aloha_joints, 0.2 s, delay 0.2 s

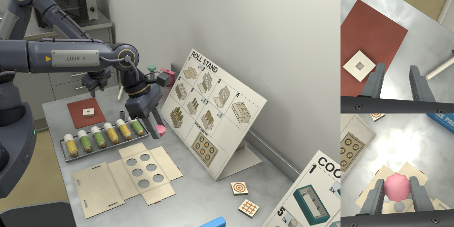R joints 1 32 7 70 -42 64 -132, 624 -299 1093, 34 -22 -91, -54 -84 0, 36. L joints -23 39 -2 98 -39 74 -5, 435 162 968, -11 43 -90, 77 61 20, 36. Torso joints 530. Base. Camera 537 -944 1610, 15 80 -58, 98 -19 -1
[-0.407, 0.674, -0.040, 1.710, -0.678, 1.295, -0.094, 0.33, 0.016, 0.566, 0.127, 1.215, -0.733, 1.113, -2.310, 0.33, 0.530, 0.000, 0.000, 0.000]

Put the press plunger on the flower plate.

[-0.409, 0.729, -0.042, 1.666, -0.809, 1.349, -0.307, 0.33, 0.016, 0.566, 0.127, 1.215, -0.732, 1.113, -2.310, 0.29, 0.530, 0.000, 0.000, 0.000]
